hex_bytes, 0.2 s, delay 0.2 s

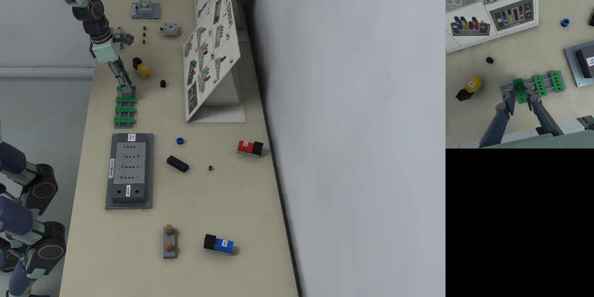R -240 1082 1332, 31 95 2, 7 0 -100, 23. Camera 1157, 5 71 70, 100 -7 0

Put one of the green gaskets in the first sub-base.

85AA357C3800800800E4A
